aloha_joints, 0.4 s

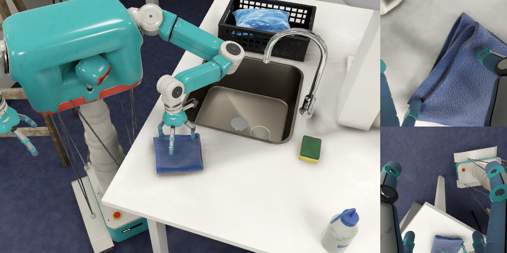R joints 87 73 -53 117 112 -105 -58, 369 -261 1163, -1 0 -100, -59 81 0, 126, tips 0 -73 123, 72 0 123, 0 72 123, -72 0 123. L joints 50 55 -53 129 -115 98 129, 367 224 931, 14 2 -99, 60 80 10, 97, tips 0 55 123, 96 0 109, 0 -55 123, -96 0 109. Torso joints 482. Camera 1139 -107 1923, -60 29 -75, 45 90 0
[0.866, 0.964, -0.920, 2.255, -1.999, 1.711, 2.252, 0.77, 0.000, 0.055, 0.123, 0.096, 0.000, 0.109, 0.000, -0.055, 0.123, -0.096, 0.000, 0.109, 1.520, 1.265, -0.933, 2.044, 1.962, -1.830, -1.006, 1.00, 0.000, -0.073, 0.123, 0.072, 0.000, 0.123, 0.000, 0.072, 0.123, -0.072, 0.000, 0.123, 0.482]

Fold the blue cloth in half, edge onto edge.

[0.880, 0.966, -0.931, 2.275, -2.009, 1.734, 2.245, 0.77, 0.000, 0.055, 0.123, 0.097, 0.000, 0.109, 0.000, -0.055, 0.123, -0.097, 0.000, 0.109, 1.520, 1.266, -0.933, 2.044, 1.961, -1.830, -1.007, 1.00, 0.000, -0.073, 0.123, 0.072, 0.000, 0.123, 0.000, 0.072, 0.123, -0.072, 0.000, 0.123, 0.482]
